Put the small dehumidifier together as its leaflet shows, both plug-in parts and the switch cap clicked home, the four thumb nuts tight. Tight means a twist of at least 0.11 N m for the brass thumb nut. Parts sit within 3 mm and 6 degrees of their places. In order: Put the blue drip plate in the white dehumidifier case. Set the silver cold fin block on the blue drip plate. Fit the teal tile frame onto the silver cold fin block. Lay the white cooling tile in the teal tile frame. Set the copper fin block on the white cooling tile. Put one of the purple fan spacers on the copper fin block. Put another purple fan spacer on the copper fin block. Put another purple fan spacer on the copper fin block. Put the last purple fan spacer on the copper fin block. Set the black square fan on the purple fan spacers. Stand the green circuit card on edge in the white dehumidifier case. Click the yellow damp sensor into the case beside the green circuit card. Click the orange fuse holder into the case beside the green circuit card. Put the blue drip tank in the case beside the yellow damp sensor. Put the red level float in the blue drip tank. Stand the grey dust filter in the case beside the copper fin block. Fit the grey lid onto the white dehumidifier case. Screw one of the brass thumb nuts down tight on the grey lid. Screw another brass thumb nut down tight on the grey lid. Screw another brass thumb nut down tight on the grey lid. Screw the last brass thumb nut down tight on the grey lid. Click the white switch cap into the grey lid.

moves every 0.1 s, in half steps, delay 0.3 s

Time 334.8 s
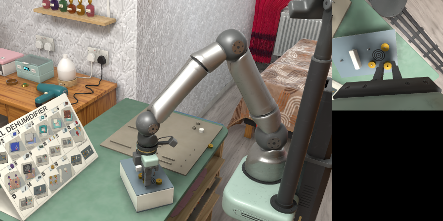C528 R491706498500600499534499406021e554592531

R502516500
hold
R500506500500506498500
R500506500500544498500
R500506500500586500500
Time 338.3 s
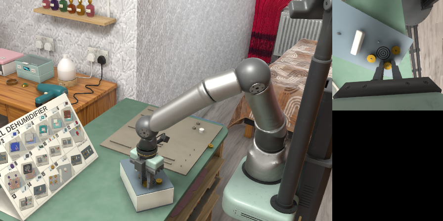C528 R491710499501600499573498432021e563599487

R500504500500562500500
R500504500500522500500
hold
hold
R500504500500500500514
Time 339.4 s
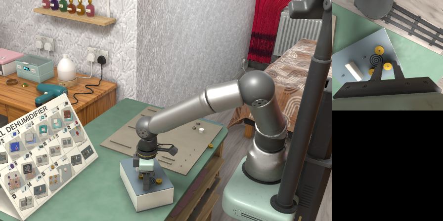C528 R491710498500600498504498400029e565605478

R500498500500394500500
R500500500500394500500
R500500500500394500500
R500500502500394500500
R500498502500394500500
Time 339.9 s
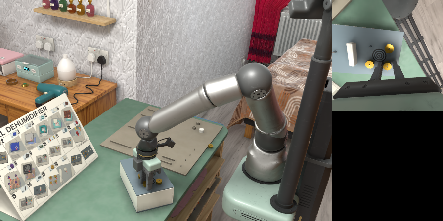C528 R491710498501600499563498422029e564601485

R500498500500394500500e493488531
R502500500500394500500
R500502500500396500500
R500500500500396500500
R500500498500394500500
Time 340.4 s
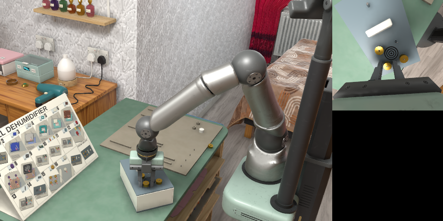C528 R490710499501600500599498514029e561596495

R500500500500394500500
R498500500500394500500e492496523
R500500500500394498500
R500500500500394498500
R500500502500396500500
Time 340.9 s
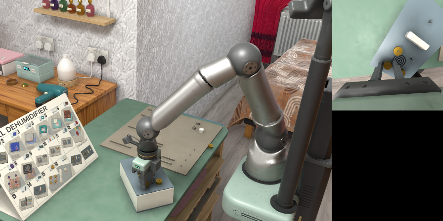C528 R490710498500600502540499591029e559593505

R500500500500394500500
R500500500500394500500
R500500500500396500500
R502500500500394500500
R500500500500394500500e495498519
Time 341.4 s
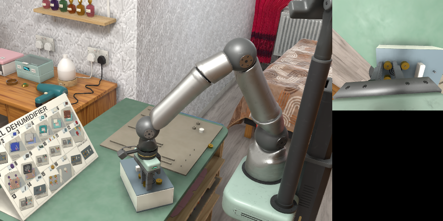C528 R490710497499600501443498582029e557592512

R500500500500394500500
R500500500500394500500
R500502502500394500500
R500502500500394500500
R500500500500394500500
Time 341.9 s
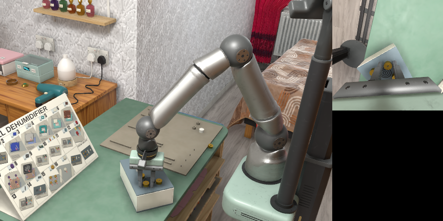C528 R491710497498600500400498494029e555592518

R500498500500394500500e493502521
R500500500500396500500
R500502498500396500500
R500502500500394500500
R500500500500404500500e486508536
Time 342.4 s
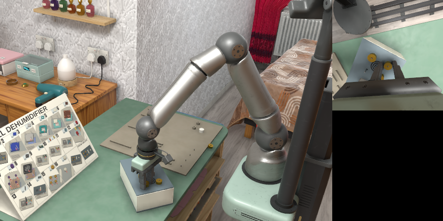C528 R491710498499600499453499412029e553592526

R502500500500424498500e483512546
R502502500500436498500e471522570
R500502500498444500500e461538595
R496498501498466502500e473530571
hold
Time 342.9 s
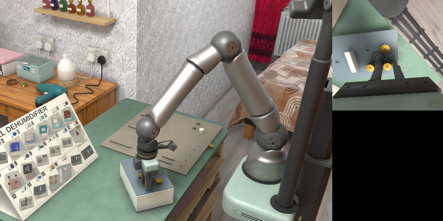C528 R492710498501600499541499409029e549594535

hold
hold
hold
R502500500500500500484
R500500500
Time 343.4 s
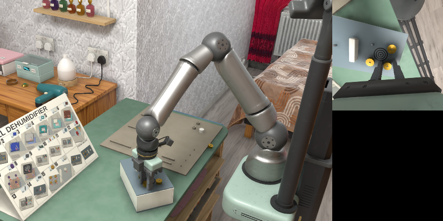C528 R491710499501600499564499424029e544600549

hold
hold
hold
hold
R502500500500546500500e497502504
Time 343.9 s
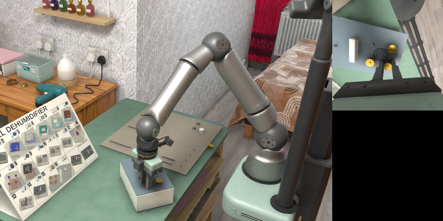C528 R491710499501600499564499423021e544600548

R502500500500592500500
R500500500500604500500
R500500500500606500500
R500500500500606500500e519482456
R500500500500606500500
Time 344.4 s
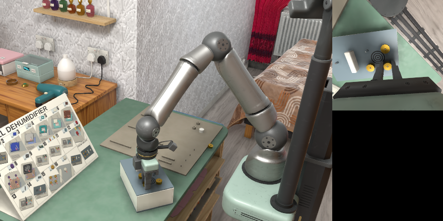C528 R491710498500600499525499403021e544599548

R500500500500606500500
R500500500500606500500
R500498500500606500500
R500498500500606500500
R500498500500604500500
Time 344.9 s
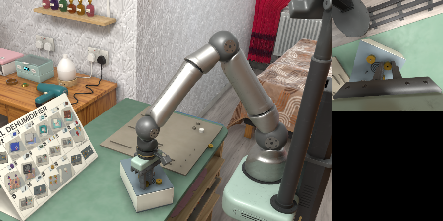C528 R491710497499600499430498428021e548595537

R500498500500604500500
R500498500500606500500
R500498500500608500500
R500498500500606500500
R500498500500606500500
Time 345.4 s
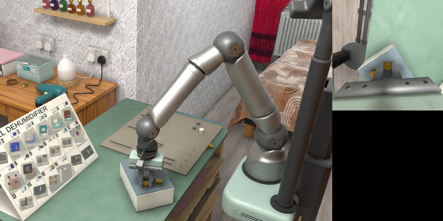C528 R490710497498600500402498521021e551593529

R500496500500606500500
R502496500500606500500
R502496500500606500500
R502496500500604500500
R502496500500604500500
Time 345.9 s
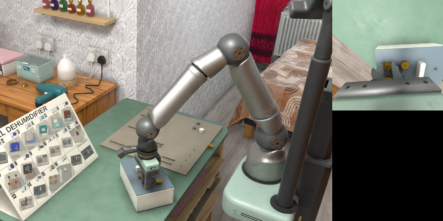C528 R490710498499600502468498595021e554592522

R502498500500606500500
R502498500500606500500
R502498500500606500500
R502498500500606500500
R502498500500606500500
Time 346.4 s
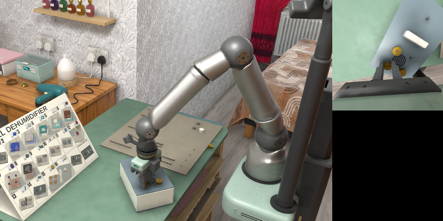C528 R490710498501600501564498577021e556592515

R502498500500606500500e511504467
R502498500500606500500
R502498500500606500500
R502498500500604500500
R502498500500604500500
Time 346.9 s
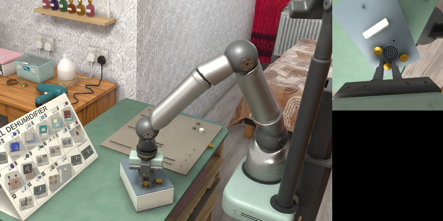C528 R491710499502600500599498485021e558593508

R500498500500606500500
R502498500500606500500
R502498500500598500500e516516446
R502498500500560500500
R502498500502520500500
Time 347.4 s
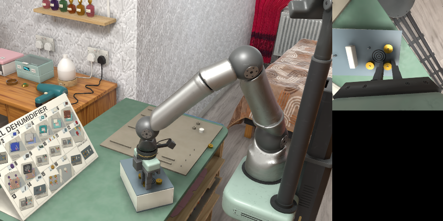C528 R491711498501600498539498408021e560594500

hold
hold
R502498500500498500514
R502498500500500500508
hold
